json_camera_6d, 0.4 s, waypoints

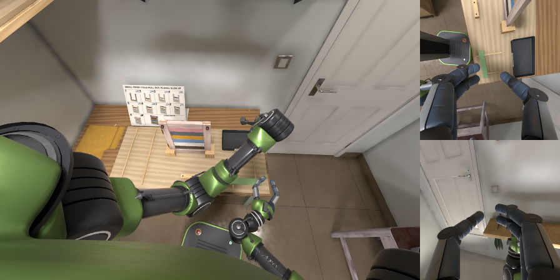R 248 181 734, 33 -80 49, -94 -28 17, 20, tips 0 -19 146, 12 17 146, -12 17 146. L 169 3 726, -20 46 86, 29 -82 50, 35, tips 0 27 145, 12 -25 147, -12 -26 147. Base. Head 16 58. Camera 1045, -1 -53 -85
{"right": {"position": [0.248, 0.181, 0.734], "rotation": [-0.001, 0.524, 0.852, -0.944, -0.282, 0.172], "gripper": 0.020, "thumb": [0.000, -0.019, 0.146], "index": [0.012, 0.017, 0.146], "middle": [-0.012, 0.017, 0.146]}, "left": {"position": [0.169, 0.003, 0.726], "rotation": [-0.937, -0.349, -0.032, 0.287, -0.816, 0.501], "gripper": 0.035, "thumb": [0.000, 0.027, 0.145], "index": [0.012, -0.025, 0.147], "middle": [-0.012, -0.026, 0.147]}, "base": [0.000, 0.000, 0.000], "head": [0.285, 1.020]}

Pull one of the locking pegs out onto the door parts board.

{"right": {"position": [0.246, 0.178, 0.737], "rotation": [0.002, 0.527, 0.850, -0.943, -0.281, 0.176], "gripper": 0.020, "thumb": [0.000, -0.019, 0.146], "index": [0.012, 0.018, 0.147], "middle": [-0.012, 0.018, 0.147]}, "left": {"position": [0.166, -0.001, 0.730], "rotation": [-0.938, -0.347, -0.027, 0.287, -0.815, 0.504], "gripper": 0.036, "thumb": [0.000, 0.027, 0.146], "index": [0.012, -0.026, 0.147], "middle": [-0.012, -0.026, 0.147]}, "base": [0.045, 0.098, 0.130], "head": [0.286, 1.019]}
